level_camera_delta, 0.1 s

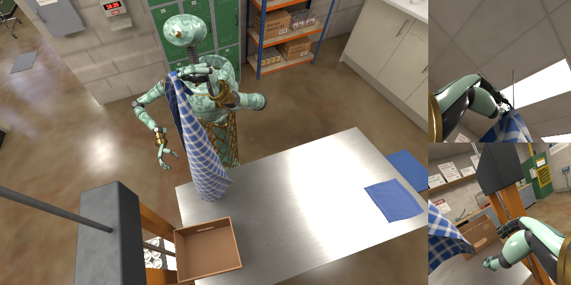R -315 906 498, 79 33 -51, -54 0 -84, 54, tips 13 6 105, 18 73 106, 3 73 105. L -116 307 414, -90 -38 -23, -43 87 24, 0, tips 12 -28 105, 18 -39 104, 3 -40 105. Camera 1122, -9 83 55, 99 11 0

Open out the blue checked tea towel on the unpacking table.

R500500500500500500501t500500500i500500500m500500500 L500500500t503478491i498513493m501506497
